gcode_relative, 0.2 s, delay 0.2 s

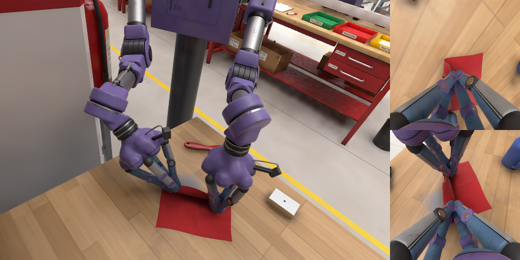R 742 102 942, 15 71 -68, 59 -62 -52, 0, tips 0 -11 184, 10 -3 184, 0 6 182, -10 -4 183. L 758 236 936, 17 0 -99, 70 71 12, 4, tips 0 14 185, 7 3 183, -3 -10 183, -7 3 182. Camera 1151 152 1506, -76 -3 -65, -18 97 16

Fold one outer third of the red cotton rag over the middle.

T1 G91 G1 X-0.1 Y0.5 Z-0.3
T2 G91 G1 X0.0 Y0.0 Z0.0 A0.0 B0.0 C0.0 S0.0
